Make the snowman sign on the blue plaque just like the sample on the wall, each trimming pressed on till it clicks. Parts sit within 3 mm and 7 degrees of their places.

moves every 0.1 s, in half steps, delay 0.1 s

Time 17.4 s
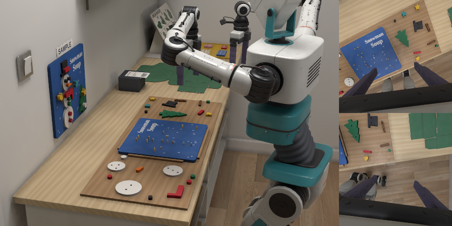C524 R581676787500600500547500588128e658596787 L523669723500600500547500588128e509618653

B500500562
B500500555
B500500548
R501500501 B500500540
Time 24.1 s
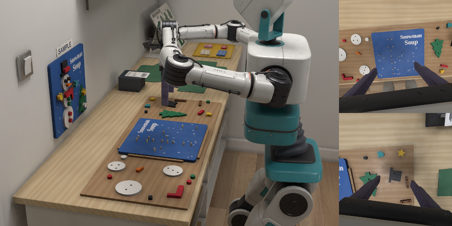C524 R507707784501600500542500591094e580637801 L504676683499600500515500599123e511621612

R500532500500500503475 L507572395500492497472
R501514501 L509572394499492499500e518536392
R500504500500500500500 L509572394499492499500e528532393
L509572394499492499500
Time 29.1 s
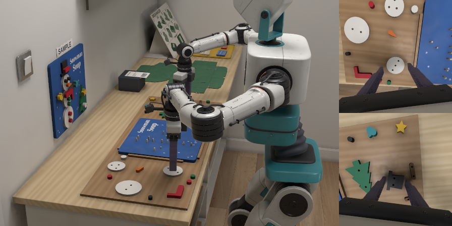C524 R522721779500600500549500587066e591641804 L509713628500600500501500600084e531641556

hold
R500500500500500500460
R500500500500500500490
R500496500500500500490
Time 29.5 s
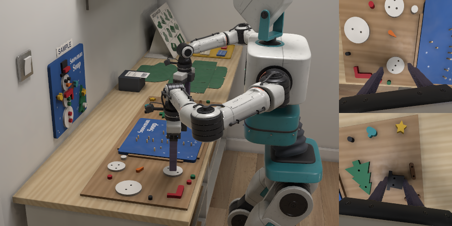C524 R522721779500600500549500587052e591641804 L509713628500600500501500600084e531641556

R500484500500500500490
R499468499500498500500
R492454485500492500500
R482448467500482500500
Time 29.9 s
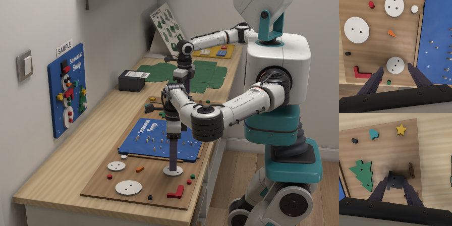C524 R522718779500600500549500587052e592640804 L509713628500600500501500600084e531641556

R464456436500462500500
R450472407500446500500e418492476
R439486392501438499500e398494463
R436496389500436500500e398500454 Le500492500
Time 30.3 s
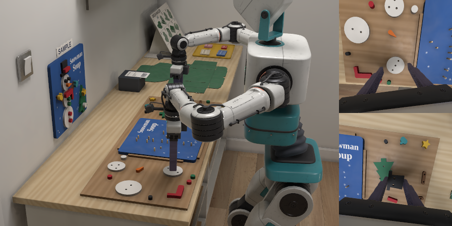C524 R515709765500600500524500597052e581639801 L509713628500600500501500600084e531641556

R438500388499436501500e402502444
R439500389499434501500
R439502389499434501500
R438500388499436501500
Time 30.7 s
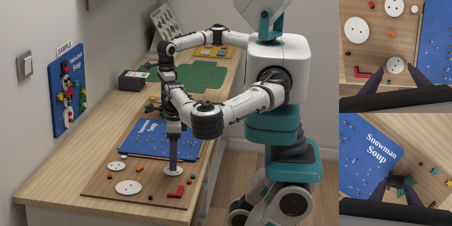C524 R500708738501600500469500595052e559639788 L509713629500600500501500600084e531640557

R438500388499436501500
R438500388500436503500e425496401
R438500388500436503500e437492398
R438498391500434503500
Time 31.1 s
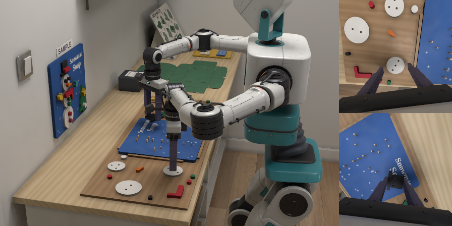C524 R487708712501600500427500569052e541639768 L509713628500600500501500600084e531640557

R439500392499436501500
R442500397499442501500
R457508425500456503500
R473514456499474504500
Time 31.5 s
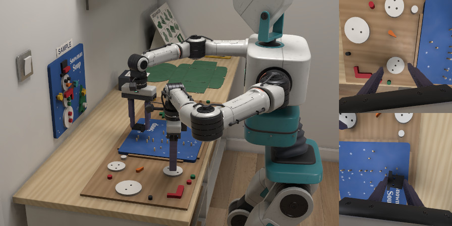C524 R475709689502600500404502529052e531640741 L509713628500600500501500600084e531641556

R485516484499488504500
R494514497
R497510500500500500500
hold
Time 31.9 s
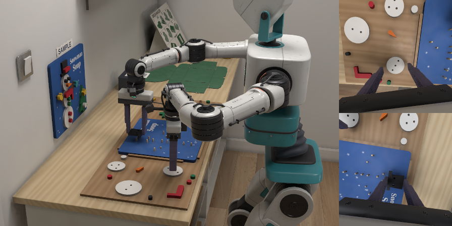C524 R473712686500600500402500521052e531641734 L509713628500600500501500600084e531641556

hold
hold
R500506503 L500518500
R500512503 L499536501500498500500
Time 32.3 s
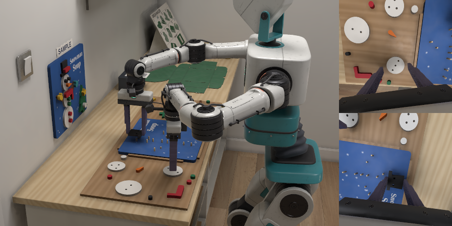C524 R473712686500600500402500521052e531642733 L509713629500600500501500600084e531641556

R500512500 L499536501
R500510500 L500526500500500500500
R500510500 L500518500
R500510500 L500512500
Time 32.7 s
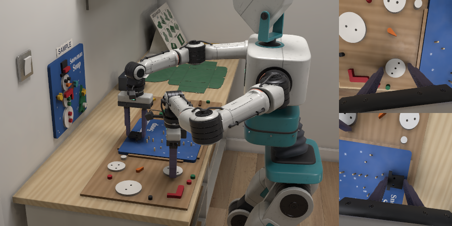C524 R473715686500600500402500521052e531643733 L509720628500600500500500600084e530644557

R500508500 L500506500
hold
R500500500
hold
R500500500
R500508500
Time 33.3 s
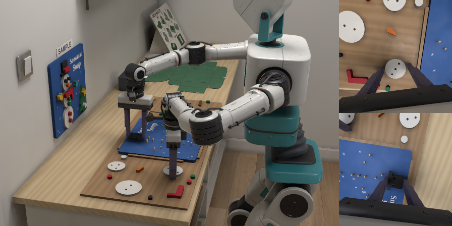C524 R473716686500600500402500521052e531644733 L509722629500600500500500600084e530644557

R500514500
R500514500
R500510500500502500514 L500500500500500500460
R500504500500502500505 L500500500500500500460
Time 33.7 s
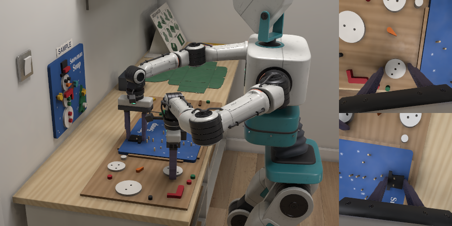C524 R473718686500600500402500522052e531645733 L509722629500600500500500600084e530644557

R500502500500500500500 L500500500500500500460
hold
L500500500500500500490
L500500500500500500490
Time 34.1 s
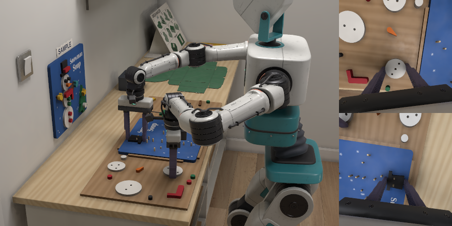C524 R473719686500600500402500522057e531645733 L509722629500600500500500600069e530644557

R500496500 L500500500500500500490
R500478500
R500458503 L500498500
R505452515500508500500 L500484500
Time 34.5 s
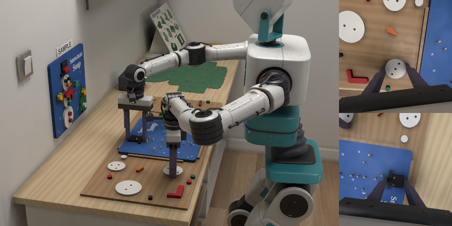C524 R473716686500600500402500522057e531644733 L509722629500600500500500600069e530644557

R513458533500520500477 L499468504
R521474566500540500500e513482577 L498454517500496500500
R532492595500556500500 L497448538500488500500e473480532
R537500610499564499500 L494456577499478499500e447478569
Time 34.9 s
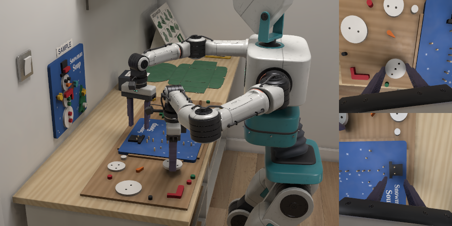C524 R476708696499600500410499543057e532640743 L508714631500600501498499600069e530642558

R538502615500568497500 L490470611499470499500
R538504617500568497500 L491486625500466500500
R540500616500568497500 L489494629501466501500
R541500614500568497500 L491500628501466501500
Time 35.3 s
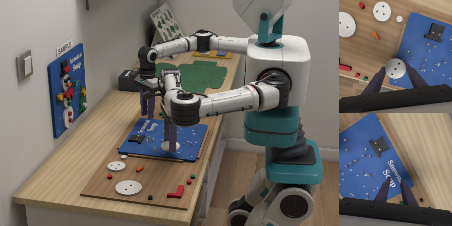C524 R484708721499600500442500581034e541640767 L506708655500600499475501597069e517640577

R538502615500568497500 L489502621501468501500
R535504612500566500500e563496567 L491508590504476501500
R535508603500560500500e562498557 L494516554504484501500
R527518577501544499500e542502537 L495520523
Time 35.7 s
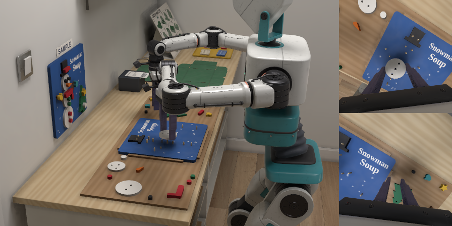C524 R491709746499600500489500599034e554641784 L504709677500600500456501590069e510641601

R516530548500528497500 L497518506
R505520521501514499500 L499510499500500500500
hold
hold
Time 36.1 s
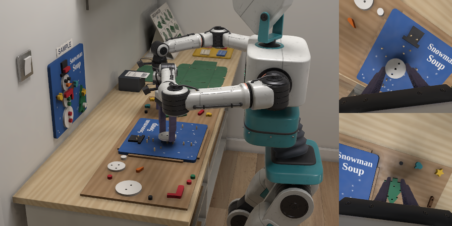C524 R494713755500600500508500600034e561642790 L504712679500600500454500589069e510643604

hold
R500518500e499498499 L500506500e501494499
R500534500 L500510500
R499536499 L500512500
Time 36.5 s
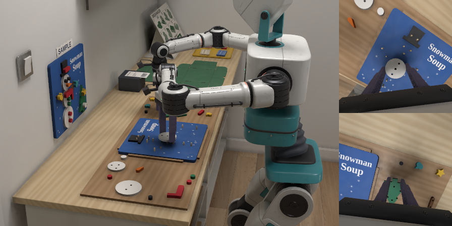C524 R494714755500600500507499600034e561642790 L504713679500600500454500589069e510643604

R500530500 L501514499
R500518500 L500510500
R500510500 L500510500
R499506499
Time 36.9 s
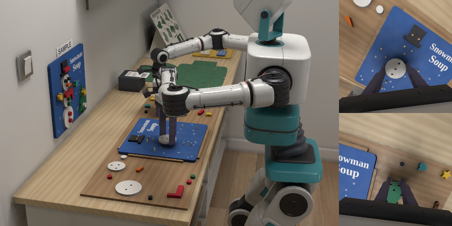C524 R494721755500600500507499600034e560644789 L504715679500600500454500589069e510644604

R500502500
hold
hold
L500508500
L500514500
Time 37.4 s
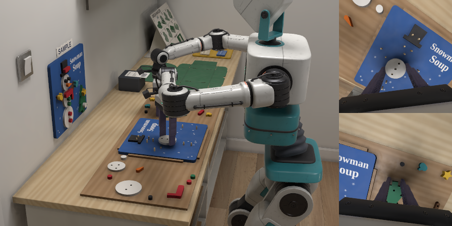C524 R494721755500600500507500600034e560644789 L504716679500600500454500589069e510644604

L500514500
R500500500500500500466 L500510500500500500514
L500506500500500500505
hold
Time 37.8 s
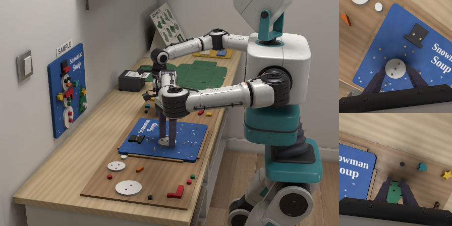C524 R494721755500600500507500600034e560644789 L503719679500600500454500589069e510645604

hold
hold
hold
R500498500 L500498500
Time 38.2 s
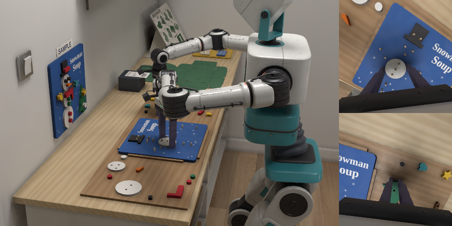C524 R494721755500600500507500600019e560644789 L503719679500600500454500589074e510645604

R500484500 L500480500
R501468499500498500500 L499458499
R505454494500488500500 L488450489
R512448487500476500500 L472456474500498500504
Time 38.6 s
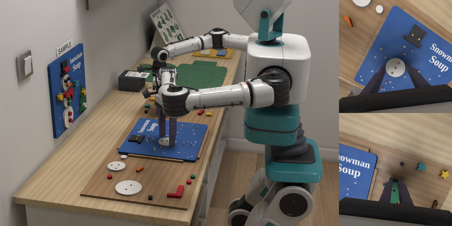C524 R494719755500600500507500600019e561643789 L503716679500600500454500589074e510643604

R526456475499454499500 L446474450
R537470463499432499500e509480508 L421492429
R542486457500422500500 L409500419500498500500e508490447
R545494457501418499500 L408500414
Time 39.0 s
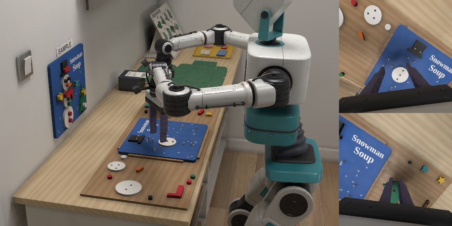C524 R498709751500600500480500598019e563639791 L495708671500600500453500588074e511641595

R546500456500418497500 L406500413499498501500
R545502454499418499500 L406502413
R545502454499418499500 L408504417499498501500
R546500456500418500500 L416508423
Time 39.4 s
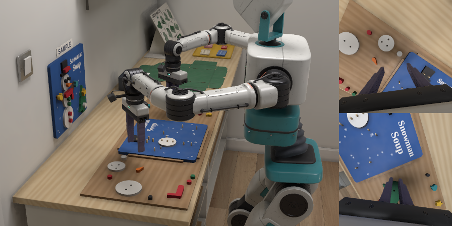C524 R510708740500600500422500562019e564638792 L472708649501600500452500588078e513640586

R545500457500418500500 L437520442499498501500
R544500456499418499500 L460528463
R544500456500418497500e488496492 L481522485
R546500456501416499500e485494489
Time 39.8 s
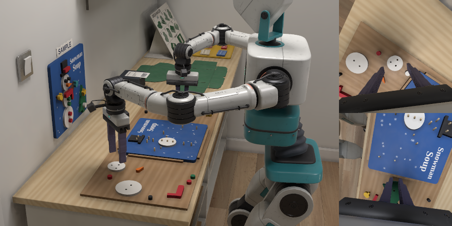C524 R520708731499600500400499504019e564639792 L459712636501600500451500587078e514642585

R545500454500416500500e485498489
R546502456499418499500e484498488
R544500456499418499500
R544498456499418499500
